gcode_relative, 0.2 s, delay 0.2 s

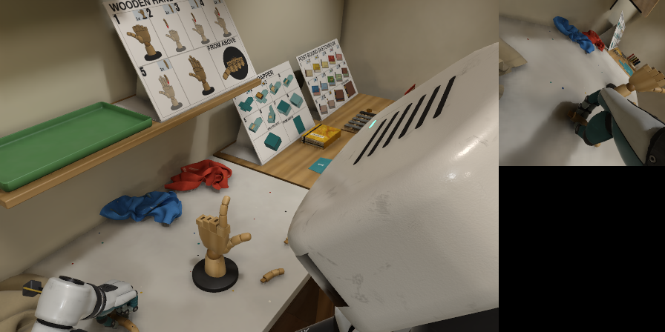R 583 -241 14, -3 -8 -100, 12 -99 7, 11, tips 16 36 122, 23 62 124, 6 62 124, -10 41 57, -22 41 52. Base. Camera 53 188 761, 38 -78 -50, -90 -44 0

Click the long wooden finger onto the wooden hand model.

G91 G1 X0.5 Y-0.1 Z0.8 A0.0 B0.0 C0.0 S0.0
M100 (ring) 0.4 1.7 -0.8
M100 (little) -0.5 0.4 -1.1
